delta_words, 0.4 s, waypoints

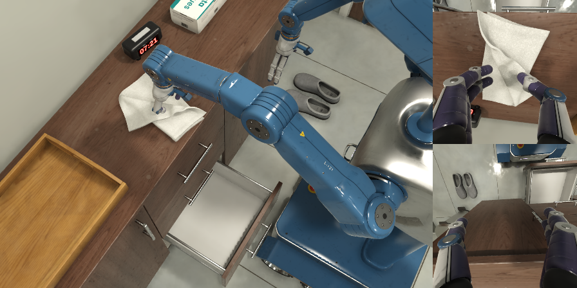R 203 1153 864, 0 100 0, -54 1 -84, 126, tips 0 -75 146, 12 74 147, -12 74 147. L -166 1076 671, -5 99 14, -56 9 -83, 41, tips 0 30 146, 12 -29 147, -12 -29 147. Camera 1955, -2 90 44, 100 2 0

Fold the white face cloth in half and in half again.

R left 1 tipaway 0i500500500m500500500 L left 118 down 21 near 40 tipaway 8 ccw 14 tipleft 13 open 1t500500500i500500500m500500500
